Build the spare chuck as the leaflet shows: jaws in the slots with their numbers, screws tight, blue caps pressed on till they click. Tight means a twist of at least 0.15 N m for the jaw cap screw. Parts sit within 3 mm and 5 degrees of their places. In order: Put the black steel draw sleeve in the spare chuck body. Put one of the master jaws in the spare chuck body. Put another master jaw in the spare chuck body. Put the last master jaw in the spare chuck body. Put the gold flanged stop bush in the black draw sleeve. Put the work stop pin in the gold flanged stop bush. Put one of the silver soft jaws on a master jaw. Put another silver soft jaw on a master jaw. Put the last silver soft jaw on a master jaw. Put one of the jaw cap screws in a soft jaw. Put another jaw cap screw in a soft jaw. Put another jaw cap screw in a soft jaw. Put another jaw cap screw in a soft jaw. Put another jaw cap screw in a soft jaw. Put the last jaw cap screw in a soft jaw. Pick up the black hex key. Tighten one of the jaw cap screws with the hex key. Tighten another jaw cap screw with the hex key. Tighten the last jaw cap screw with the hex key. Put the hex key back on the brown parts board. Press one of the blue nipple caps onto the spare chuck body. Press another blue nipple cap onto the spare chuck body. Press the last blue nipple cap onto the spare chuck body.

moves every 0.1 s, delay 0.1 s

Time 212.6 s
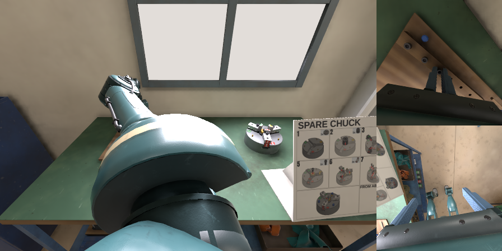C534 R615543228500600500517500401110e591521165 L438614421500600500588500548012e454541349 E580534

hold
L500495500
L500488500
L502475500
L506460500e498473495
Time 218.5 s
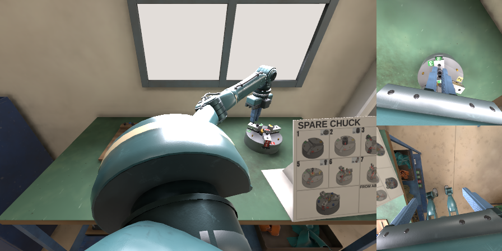C534 R615543228500600500517500401110e591521165 L581596401503600501588497547012e521558357 E580534

L500497500
hold
L500499500
hold
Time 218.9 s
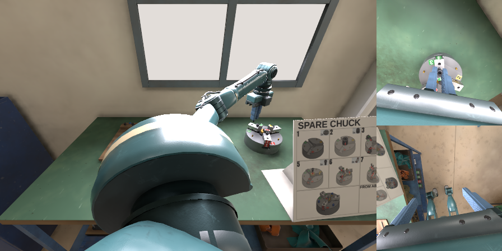C534 R615543228500600500517500401110e591521165 L581595401503600501588497547012e521558357 E580534

hold
hold
hold
L500502500503500503500
L500504500507500506500
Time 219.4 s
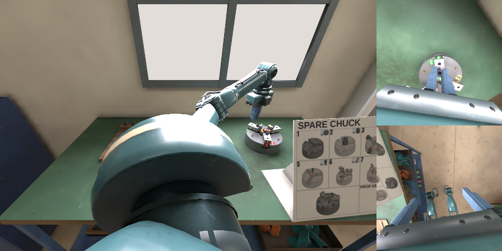C534 R615543228500600500517500401110e591521165 L581595401501600503588498547012e521558357 E580534

L501505500508500507500
L501505500508500506500
L500506500505500504500
L500506501502500502500
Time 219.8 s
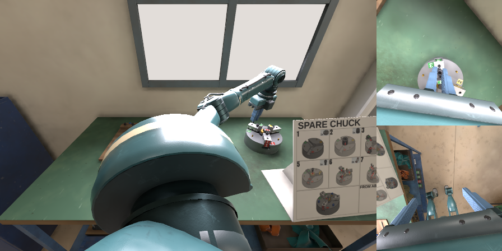C534 R615543228500600500517500401110e591521165 L581597401492599514588500547012e522559356 E580534

L500505501
L500502500
hold
hold
hold
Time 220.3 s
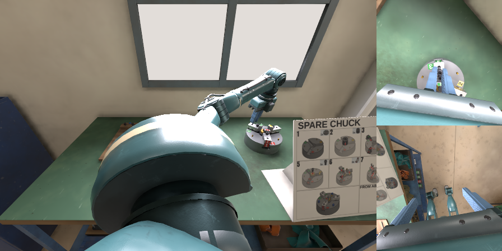C534 R615543228500600500517500401110e591521165 L581599401492599514588501547012e522560356 E580534

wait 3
L499501501
L499502501
L500503500
L500503500
L500503500
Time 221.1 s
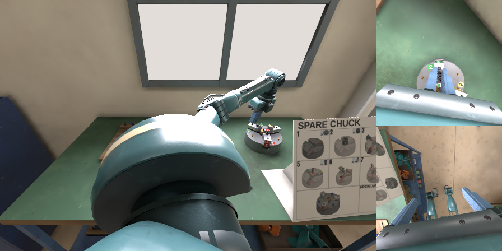C534 R615543228500600500517500401110e591521165 L581600402492599514588501547012e522560356 E580534

L500503500
L500503500
hold
hold
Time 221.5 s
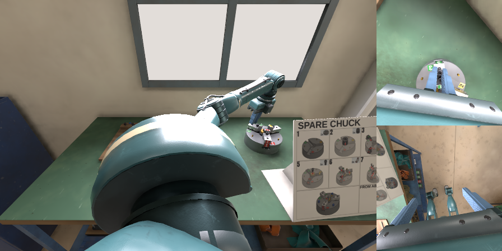C534 R615543228500600500517500401110e591521165 L581601402492599514588501547012e522560356 E580534

hold
L500503500
L500505500
L500505500
L500504500
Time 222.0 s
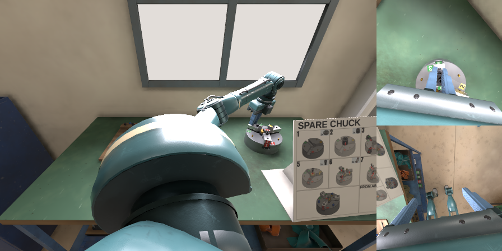C534 R615543228500600500517500401110e591521165 L581602402492599514588501547012e522561356 E580534

L500503500
hold
hold
L500500500501500500515
L500500500501500500508
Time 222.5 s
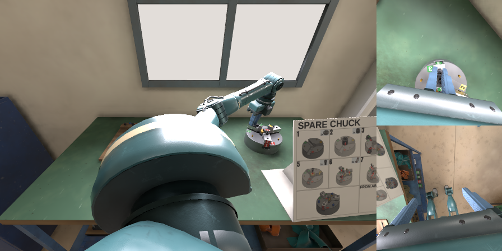C534 R615543228500600500517500401110e591521165 L581603402492599514588501547012e521561356 E580534

hold
hold
hold
hold
L500500500500500500506
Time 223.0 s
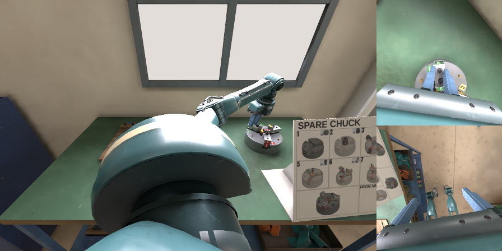C534 R615543228500600500517500401110e591521165 L581603402492599515588500547020e521561356 E580534

hold
hold
hold
L500496500
L500488500
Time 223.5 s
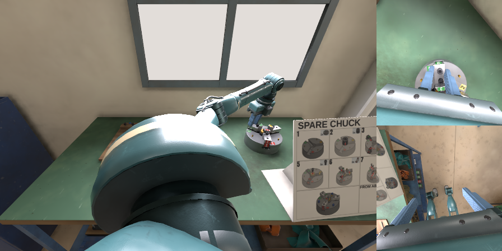C534 R615543228500600500517500401110e591521165 L581603402492599515588500547026e521561356 E580534

L495476501
L486464502499501500500
L471468504498503500500e471486509
L453488507498506499500
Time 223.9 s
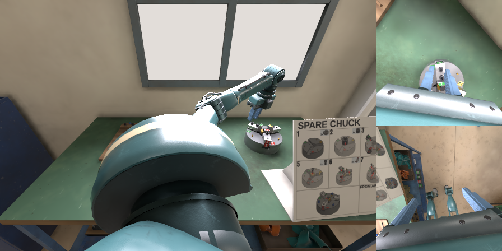C534 R615543228500600500517500401110e591521165 L577591402493599514589500546026e516556359 E580534

L441504509498507499500
L438508509498508499500
L440507507498508500500
L441507507497508500500e450434490
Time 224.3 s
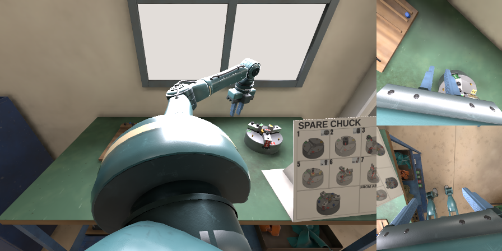C534 R615543228500600500517500401110e591521165 L551592406495599512593500536026e486541361 E580534

L439508508497507499500e459444484
L438509509497506499500
L438509509497507499500
L438509509498507499500
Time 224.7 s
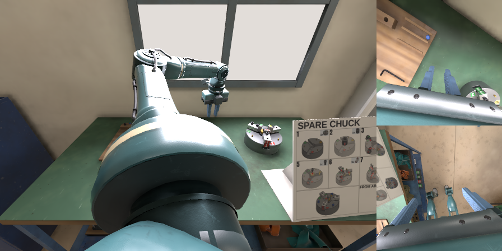C534 R615543228500600500517500401110e591521165 L525596410497600509597500526026e471522354 E580534

L438509509498507500500
L438509509497507500500
L439509509497507500500
L439509509498507500500
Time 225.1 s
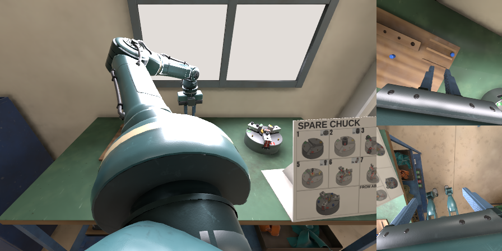C534 R615543228500600500517500401110e591521165 L497599414500600505599500515026e461520349 E580534

L439509508498507500500
L438509508498507501500
L440509509498507501500
L443508509498507500500
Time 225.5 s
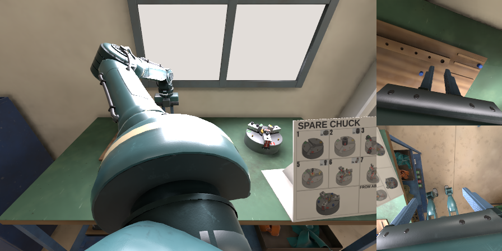C534 R615543228500600500517500401110e591521165 L471603418500600502600500504026e455525347 E580534

L453507506498506500500
L468505504499504501500
L483502502
L494501501500501501500
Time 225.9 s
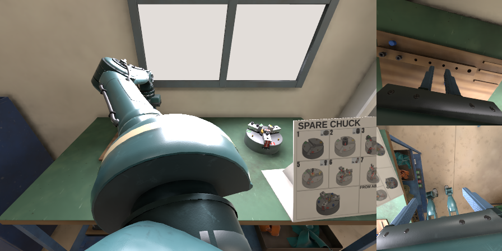C534 R615543228500600500517500401110e591521165 L453606421501600500600499497026e454531348 E580534

hold
hold
hold
B496501501
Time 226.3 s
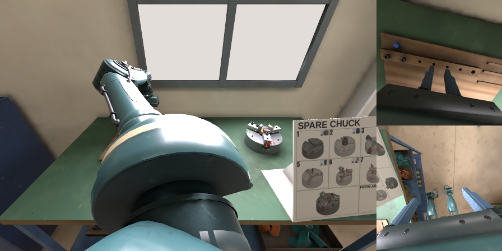C534 R615543228500600500517500401110e591521165 L452606421500600500600500496026e454531348 E580534

B484503501
B468506502
B457508502
B456508502
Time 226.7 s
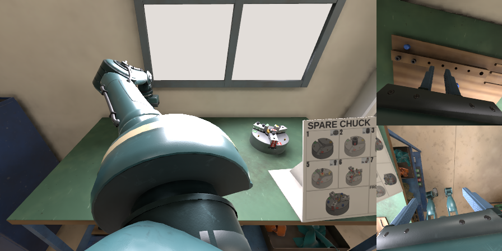C534 R615543228500600500517500401110e591521165 L452606421500600500600500496026e454531348 E580534

B463507502
B478504501
hold
hold
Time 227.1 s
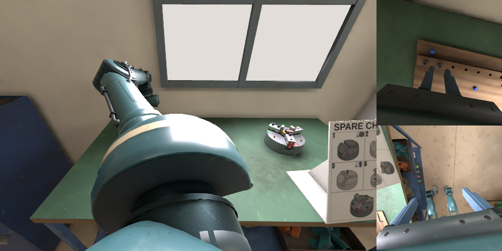C534 R615543228500600500517500401110e591521165 L452606421500600500600500496026e455531348 E580534

hold
hold
hold
hold
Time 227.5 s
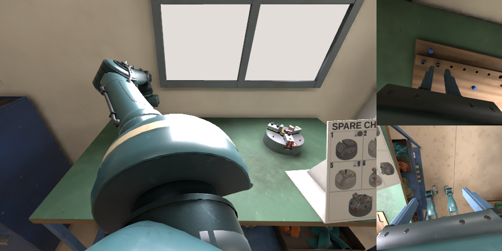C534 R615543228500600500517500401110e591521165 L452606421500600500600500496026e454531348 E580534

hold
hold
L498503500
L497506501
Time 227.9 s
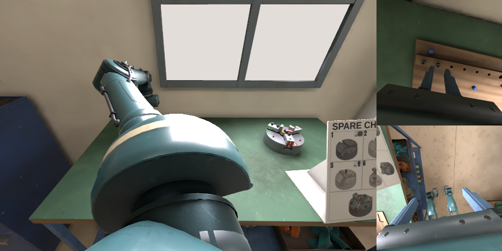C534 R615543228500600500517500401110e591521165 L452606421500600500600500496026e454531348 E580534

L498506501
L499504500
L499502500
hold
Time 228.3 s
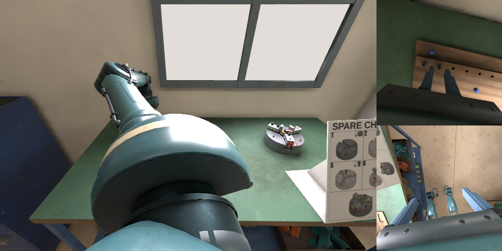C534 R615543228500600500517500401110e591521165 L451608421500600500600500496026e454533349 E580534

hold
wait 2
L501506500
L501511500
L501514500
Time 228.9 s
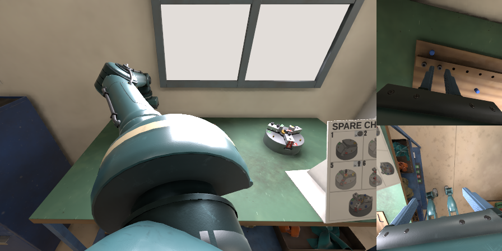C534 R615543228500600500517500401110e591521165 L451610421500600500600500496026e455534349 E580534

L500513500
L500508500
hold
hold
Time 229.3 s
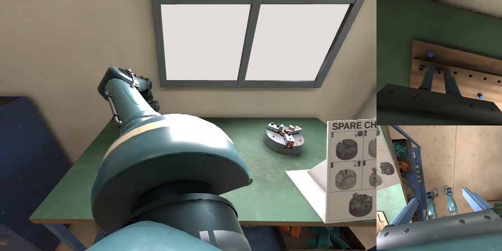C534 R615543228500600500517500401110e591521165 L451614421500600500600500496026e455536349 E580534

hold
L500500500500500500481
hold
hold
hold
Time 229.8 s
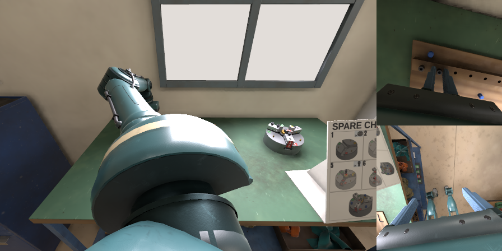C534 R615543228500600500517500401110e591521165 L451614421500600500600500496013e455536350 E580534

hold
hold
L500495500
L500487500
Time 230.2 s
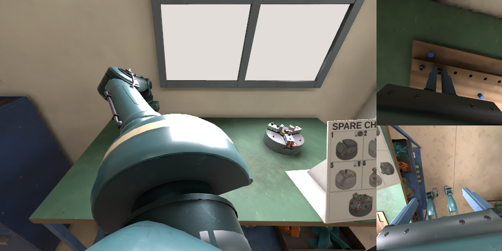C534 R615543228500600500517500401110e591521165 L451613421500600500600500496013e455536349 E580534

L501472500
L504456499
L518456495500502500500
L540471489500504500500
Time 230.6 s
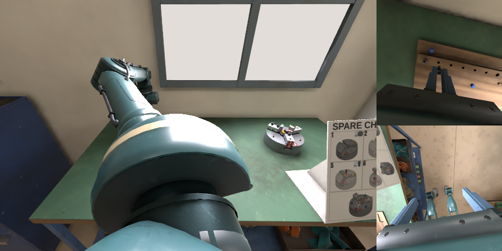C534 R615543228500600500517500401110e591521165 L455598420500600500600500495012e453527346 E580534

L556486484500505500500e501475493
L561495482499506499500e505481496
L562498482499506499500
L563499482500506499500
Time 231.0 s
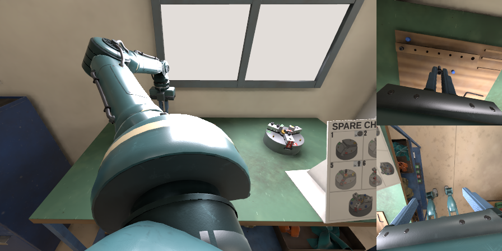C534 R615543228500600500517500401110e591521165 L480594413499600500599501487012e455518345 E580534

L563500482500506499500
L561500482499506500500
L561499482499506500500
L562499482500506499500
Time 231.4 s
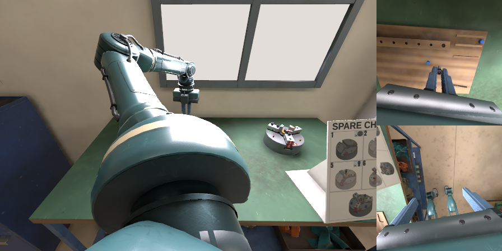C534 R615543228500600500517500401110e591521165 L507594405499600499598501478012e462517348 E580534

L562499483500505499500
L561500483500505500500
L561500482500506500500
L561499482500506500500
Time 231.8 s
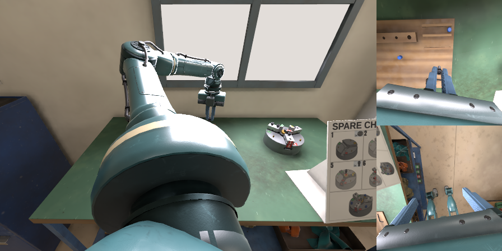C534 R615543228500600500517500401110e591521165 L534594397499600500595501470012e473524356 E580534

L561499483500506500500
L562500483500506499500
L561500483500506499500
L561499483500505500500e561559500
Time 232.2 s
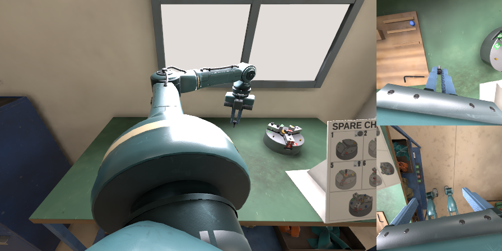C534 R615543228500600500517500401110e591521165 L561593389500600499592500461012e492548362 E580534

L562499483500505500500
L563498483501506500500
L562499482501506500500
L562499482501506499500
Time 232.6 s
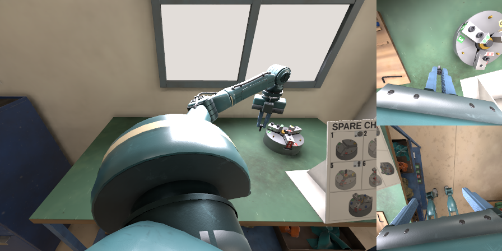C534 R615543228500600500517500401110e591521165 L588593381499600498589501454012e521560356 E580534

L558499484501506499500
L552499487501506499500
L538501491501504499500
L521504496501502499500
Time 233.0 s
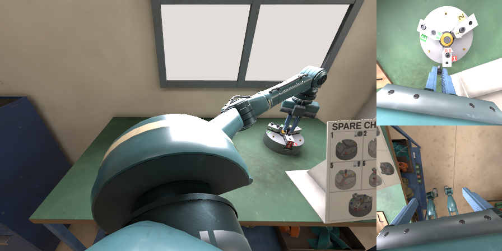C534 R615543228500600500517500401110e591521165 L610593374499600499585501448013e543556346 E580534

L508505500
L503504501
hold
hold
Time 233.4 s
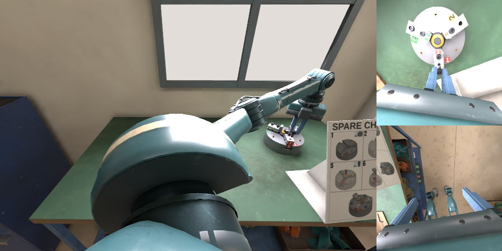C534 R615543228500600500517500401110e591521165 L612595374499600499585500447013e545556344 E580534

hold
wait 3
L499501500
L499503501500500501500
L500506501
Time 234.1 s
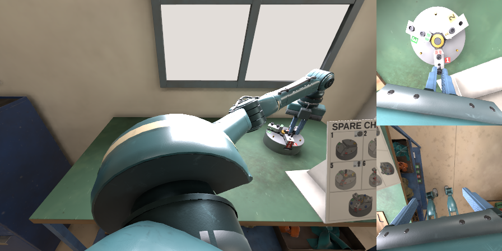C534 R615543228500600500517500401110e591521165 L612596374499600499585501447013e545556344 E580534

L500507500
L500509500
L500509500
L500510500
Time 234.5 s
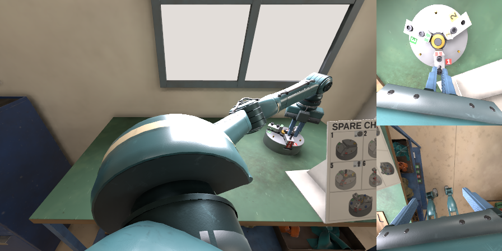C534 R615543228500600500517500401110e591521165 L612600374498600499585501447013e545557344 E580534

L500509500
L500507500
L500505500
L500503500
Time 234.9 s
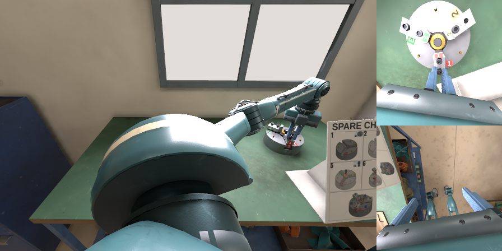C534 R615543228500600500517500401110e591521165 L612603374499600499585500447013e545559344 E580534

hold
hold
L499501501500500501514
hold
hold
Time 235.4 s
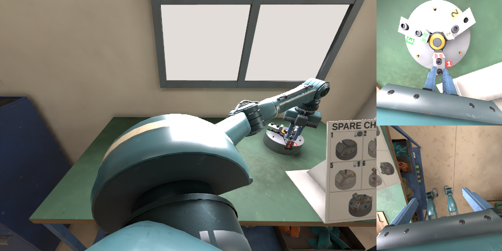C534 R615543228500600500517500401110e591521165 L612603374498600499585501447025e545559343 E580534

hold
L500495499
L500487500
L491478502
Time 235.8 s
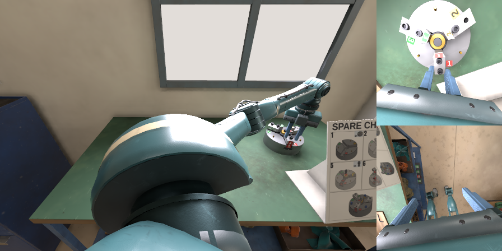C534 R615543228500600500517500401110e591521165 L612600374498600499585501447027e545558344 E580534

L477472506
L461478511e460501525
L448493514500500500500e445506529
L440503516e437508526
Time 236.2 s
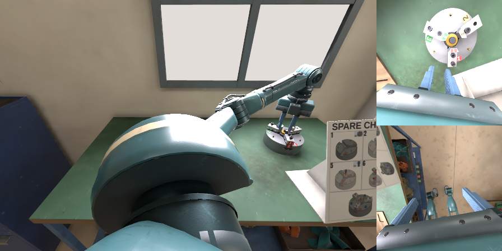C534 R615543228500600500517500401110e591521165 L596592378499600500585501447027e529558354 E580534

L438506516
L439506516
L439506516
L439506517
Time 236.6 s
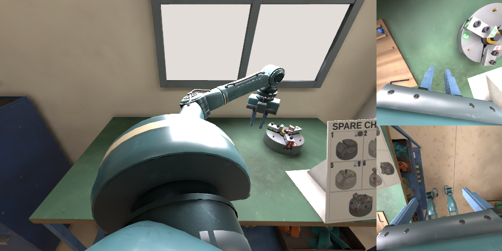C534 R615543228500600500517500401110e591521165 L569595386499600500585501447027e500555361 E580534

L440505516500501500500
L440504515e449429490
L440504516e462439484
L439505517499499499500e468456482
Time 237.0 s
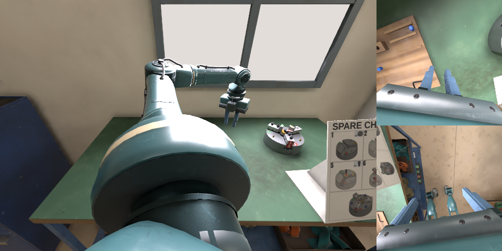C534 R615543228500600500517500401110e591521165 L543597393499600500584501446027e478527358 E580534

L439506517
L439506517
L439506517
L439506517
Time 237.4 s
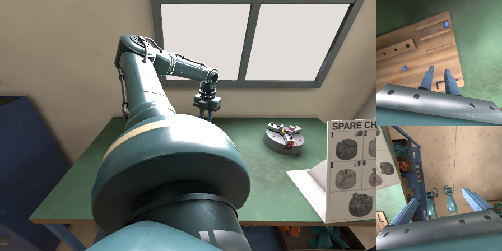C534 R615543228500600500517500401110e591521165 L516599401500600500585500447027e466517351 E580534

L439506516
L439506517
L439506517
L439505517
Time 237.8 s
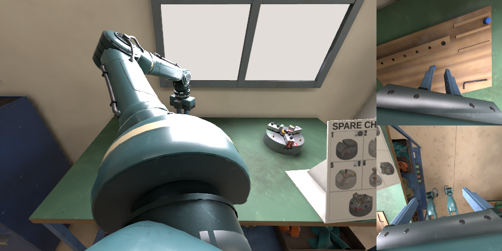C534 R615543228500600500517500401110e591521165 L489602408500600500585500447027e458517346 E580534

L439506516
L440506516
L440506516
L440506516
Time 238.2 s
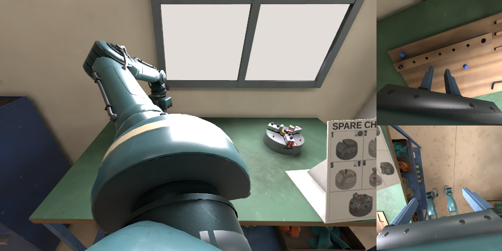C534 R615543228500600500517500401110e591521165 L463604416500600500585500447027e453523345 E580534

L443506515
L453507513
L468507509
L483506505
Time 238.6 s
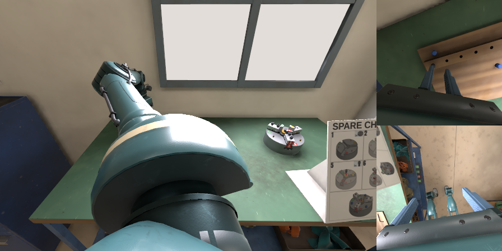C534 R615543228500600500517500401110e591521165 L442607421500600500585499447027e454535349 E580534

L494505502
hold
hold
L500500500500499500500
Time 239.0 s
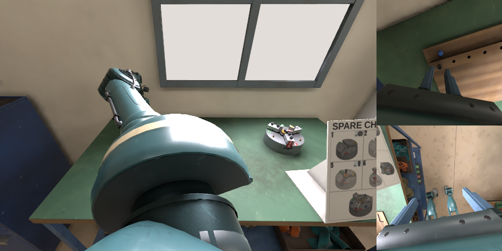C534 R615543228500600500517500401110e591521165 L441608422500600500584500446027e455537350 E580534

hold
hold
hold
L501506500
L501512501
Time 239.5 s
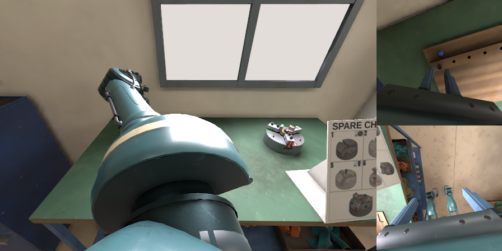C534 R615543228500600500517500401110e591521165 L441608422500600500585500447027e455537350 E580534

L500514501
L500513500
L500508500
hold
